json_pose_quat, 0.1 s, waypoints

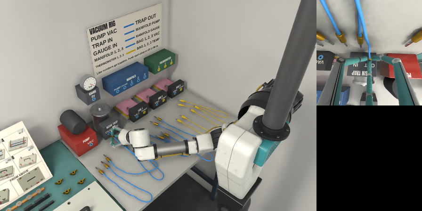R 705 -34 44, 80 -7 -59, 35 86 37, 9, tips 0 -12 199, 12 7 199, -6 4 198. Base. Camera -149 555 1101, 51 -57 -64, -74 -67 0
{"arm": {"position": [0.705, -0.034, 0.044], "rotation": [0.443, 0.250, 0.857, 0.086], "gripper": 0.009, "thumb": [0.000, -0.012, 0.199], "index": [0.012, 0.007, 0.199], "middle": [-0.006, 0.004, 0.198]}, "base": [0.000, 0.000, 0.000]}

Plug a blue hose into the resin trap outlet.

{"arm": {"position": [0.712, -0.035, 0.045], "gripper": 0.000, "thumb": [0.001, -0.003, 0.196], "index": [-0.001, -0.004, 0.193], "middle": [-0.004, 0.002, 0.197]}}
